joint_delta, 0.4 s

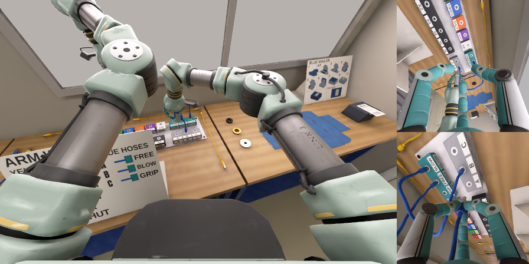R joints 97 -5 -98 59 -114 88 78, 604 113 162, 21 13 -97, -77 63 -8, 7, tips 0 -13 144, 9 5 143, -9 7 143. L joints 106 -17 79 65 38 145 -77, 613 277 335, 15 -17 -98, 89 45 6, 38, tips 0 27 147, 23 -13 146, -23 -14 147. Torso joints 391. Base. Head 0 46. Camera 108 1 577, 69 0 -72, 0 -100 0

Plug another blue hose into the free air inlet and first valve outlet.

R486497496497494489506515t500525484i472483474m528482475 L499499500502500499499499t500500500i500500500m500500500 B500500500
